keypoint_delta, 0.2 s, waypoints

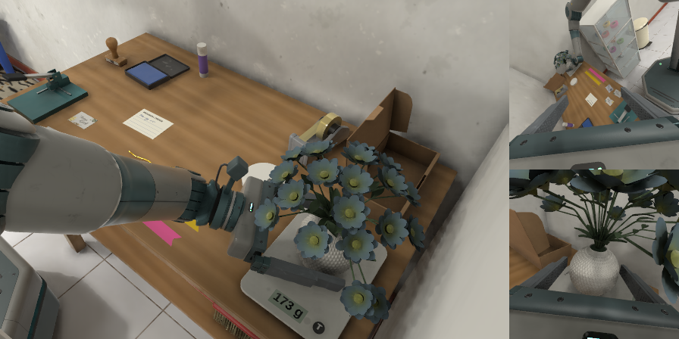R 141 522 337, 94 31 -13, -14 0 -99, 128. L -540 208 823, 53 59 -61, -84 43 -32, 128. Camera 583, 2 72 69, 100 -2 0

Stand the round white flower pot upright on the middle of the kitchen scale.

R497499500500500505499501496 L500499500500501499500500499
